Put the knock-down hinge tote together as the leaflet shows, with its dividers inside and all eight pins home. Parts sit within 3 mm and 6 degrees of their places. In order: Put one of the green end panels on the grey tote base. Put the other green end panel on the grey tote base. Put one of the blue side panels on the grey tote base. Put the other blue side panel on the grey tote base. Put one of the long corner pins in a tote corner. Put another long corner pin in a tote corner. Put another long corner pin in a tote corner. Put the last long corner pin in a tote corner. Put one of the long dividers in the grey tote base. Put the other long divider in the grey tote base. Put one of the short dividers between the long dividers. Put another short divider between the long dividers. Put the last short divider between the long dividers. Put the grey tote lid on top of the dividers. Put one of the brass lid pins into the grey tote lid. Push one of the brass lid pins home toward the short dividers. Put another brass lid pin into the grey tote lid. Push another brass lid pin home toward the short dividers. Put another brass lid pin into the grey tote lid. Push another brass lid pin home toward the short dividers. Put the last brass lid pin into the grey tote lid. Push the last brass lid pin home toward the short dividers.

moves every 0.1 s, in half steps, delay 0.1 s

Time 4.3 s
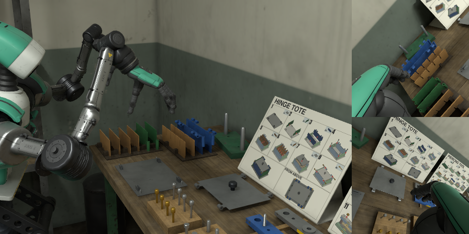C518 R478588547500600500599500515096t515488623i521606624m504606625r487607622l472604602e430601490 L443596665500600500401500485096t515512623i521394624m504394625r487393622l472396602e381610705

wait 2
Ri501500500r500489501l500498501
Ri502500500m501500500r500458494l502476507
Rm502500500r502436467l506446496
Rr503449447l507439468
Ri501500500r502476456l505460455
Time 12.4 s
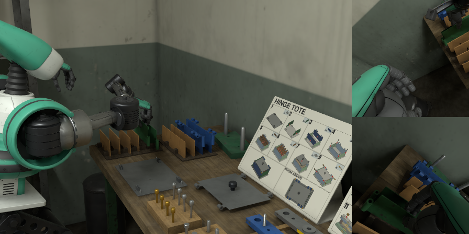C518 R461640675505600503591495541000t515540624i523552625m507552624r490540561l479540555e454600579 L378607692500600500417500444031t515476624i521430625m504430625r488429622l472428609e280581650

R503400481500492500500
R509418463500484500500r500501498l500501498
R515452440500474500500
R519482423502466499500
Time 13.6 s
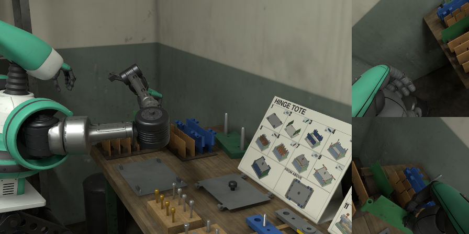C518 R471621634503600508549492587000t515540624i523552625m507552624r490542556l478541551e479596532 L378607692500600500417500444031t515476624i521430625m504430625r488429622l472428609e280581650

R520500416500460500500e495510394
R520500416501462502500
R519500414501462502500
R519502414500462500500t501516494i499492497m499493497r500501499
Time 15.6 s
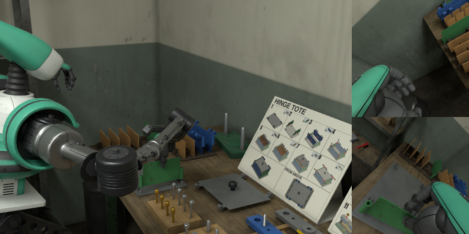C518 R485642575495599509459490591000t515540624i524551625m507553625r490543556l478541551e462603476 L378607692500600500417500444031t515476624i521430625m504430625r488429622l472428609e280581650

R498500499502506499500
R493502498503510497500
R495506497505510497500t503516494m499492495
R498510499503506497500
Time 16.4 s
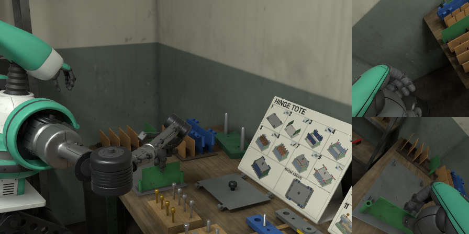C518 R484647575498599512464488593000t515540624i524551625m507552625r490543556l478541551e459601473 L378607692500600500417500444031t515476624i521430625m504430625r488429622l472428609e280581650

hold
hold
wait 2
Lt500504501i500495501m500498500r500501500
Lt500515502i501483502m500489501r501513493l501505499
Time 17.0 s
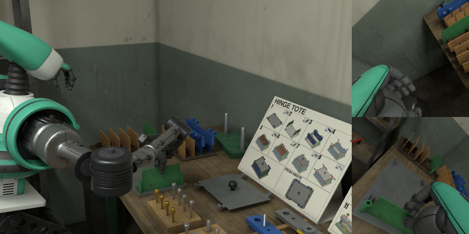C518 R484648575498599512464488593000t515540624i524551625m507552624r490543556l478541551e460602473 L378607692500600500417500444031t515476624i521430625m504430625r488429622l472428609e280581650

Lt500527501i502473501m501476502r501526476l505523488
Lt500530498i502474498m502469500r502529456l507533469
Lt500522497i502481497m502474499r500517458l505525458
Lr501505473l502510466
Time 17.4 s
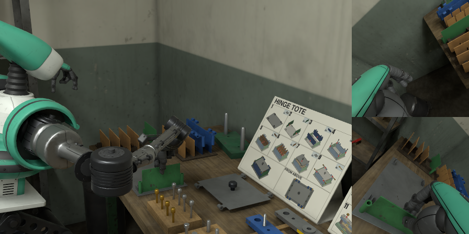C518 R484648575498599512464488593000t515540624i524551625m507552624r490543556l478541551e460602473 L378607692500600500417500444088t515505625i523401626m505403627r488460587l478458588e280581650

Ll500501480
Lr501501496l500499493
R500502500t502512496i498495498m499494497 Lr501500498l500499497
R500500500t501504499i499498499m499498499 Lr500500498
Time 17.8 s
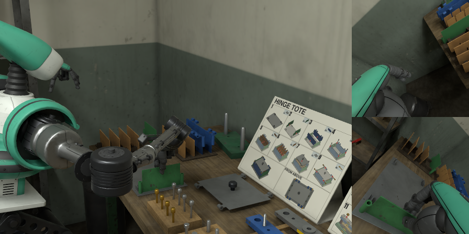C518 R484648575498599512464488593000t515540624i524551625m507552624r490543556l478541551e460602473 L378607692500600500417500444096t515512623i524395624m506393626r490461569l478461561e280581650

Rt500499500i500501500m500501500 Lr500498497
R500498500t500499500i500501500m500501500 Ll500500499
R500492500t500498500i500502500m500502500 Lr500499499
R500474500t500498500i500502500m500502500
R500454500t500494500i500507500m500506500r500499501l500499501
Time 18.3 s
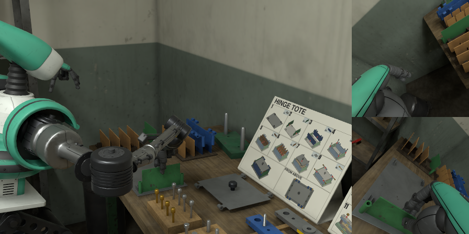C518 R484647575498599512464488593002t515537624i524553625m507555625r490543556l478541551e460602473 L378607692500600500417500444096t515512623i524395624m506393626r490460566l478461560e280581650

R500438500t500489500i500513500m500511500r500499502l501498503
R500434500t500491500m500510500r500498506l501498505
R500444500r500499504
R500462500m499503501
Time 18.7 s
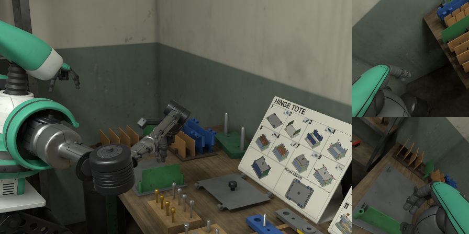C518 R484634575498599512464488593023t515528624i524565625m507565625r490541560l479539555e460601473 L378607692500600500417500444096t515512623i524395624m506393626r490460566l478461559e280581650

R500480500r500500502l500500502
hold
Rr500500502l500500502
Rr500500502
R500498500r500500502l501500502
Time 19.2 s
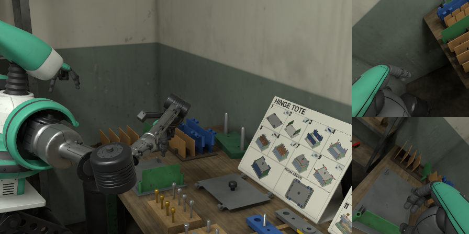C518 R484630575498599512465488593025t515527624i524567625m506567626r490541563l478539558e461600474 L378607692500600500417500444096t515512623i524395624m506393626r490460566l478461559e280581650

R500492500r500500502e499492498 L499492498
R498480501r500500502e497482497 L499482496e498484501
R498470499501500498500e495474497 L497470497e496470501
R498462499e496468499 L498462499e496460501
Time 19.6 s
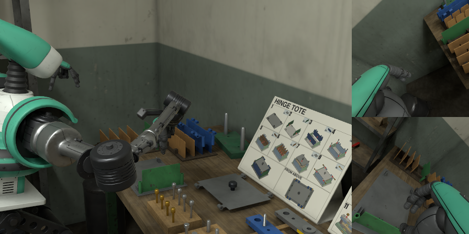C518 R484627575498599512464488593025t515526624i524567625m506567626r490541565l479539559e461599474 L378605692500600500417500444096t515512623i524395624m506393626r490460566l478461559e280579650

R499454498e499466502 L498454499e497458505
R500446500e499466504 L500448500e498460509
R500452500e499464502 L501450502e498458507
R500460500e499466502 L500460500e497460505
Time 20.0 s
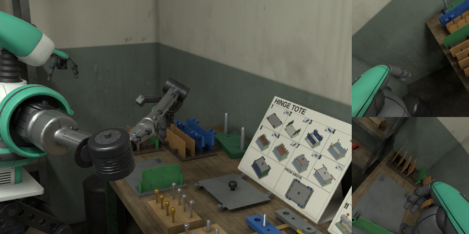C518 R484617575499599513464488593025t515526624i524567625m506567626r490541566l479539559e460592474 L377594692500600500417500444096t515512623i524395624m506393626r490460566l478461559e280571651

R500462500e499468502 L500462500e497462503
R500462500e499470502 L500462500e497464503
R500462500e499470502 L500464500e497466505
R500460500e497466503 L500460500e497462505
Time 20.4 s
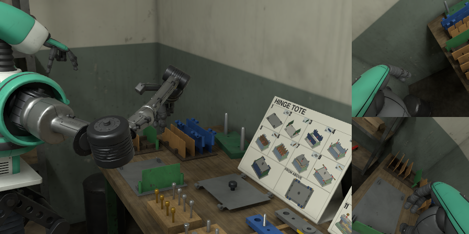C518 R484608574499599512464488593025t515526624i524567625m506567626r490541566l479539559e460585475 L377586691500600500417500444096t515512623i524395624m506393626r490460566l478461559e280562652

R500458500e497464503 L500456500e499458504
R500460500e497464503 L502460499e499458502
R500460500e499466502 L502460499e499462502
R500466500e499470502 L501464502e499466502
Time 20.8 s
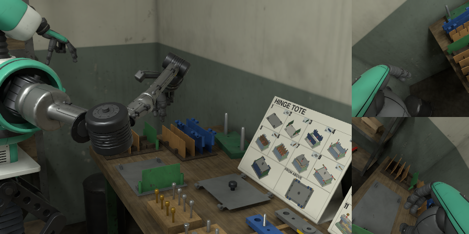C518 R484600574499599512464488593025t515526624i524567625m506567626r490541566l479539559e459577475 L377577691500600500417500444096t515512623i524395624m506393626r490460566l478461559e279554653

R500466500e499472502 L501466502e499466502
R501466502e499470502 L500466500e499464502
R500460500e499468504 L500460500e499462504
R500458500e499466504 L500456500e499458502
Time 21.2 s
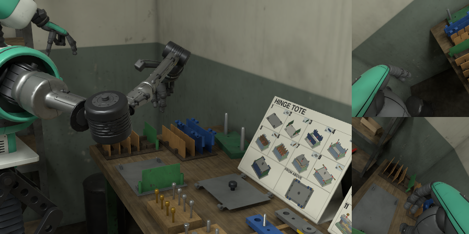C518 R484592575499599512464488593025t515526624i524567625m506567626r490541566l479539559e459571476 L377569692500600500417500444096t515512623i524395624m506393626r490460566l478461559e279546654

R500460500e499466504 L502460499e501458502
R500464500e499470504 L502464499e501462502
R502462499e499472504 L500464500e501462502
R502462499e500470506 L501460502e498458501
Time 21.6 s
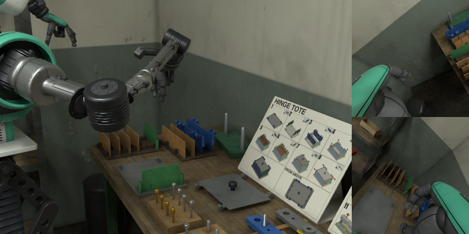C518 R484583575499599512464488593025t515526624i524567625m506567626r490541566l479539559e459564477 L378561692500600500417500444096t515512623i524395624m506393626r490460566l478461559e279538655

R500466500e499470504 L501464502e498454499
R501474502501500502500e497472503 L500474500e497454497
R500486500e499488504 L499486498e497470497
Re499502504 Le499486496
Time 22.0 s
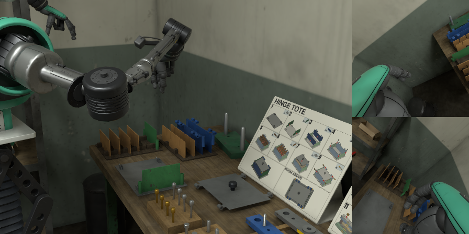C518 R484577575498599513465488593025t515526624i524567625m506567626r490541566l479539559e458558478 L378554692500600500417500444096t515512623i524395624m506393626r490460566l478461559e279529654

L500502500
hold
hold
hold
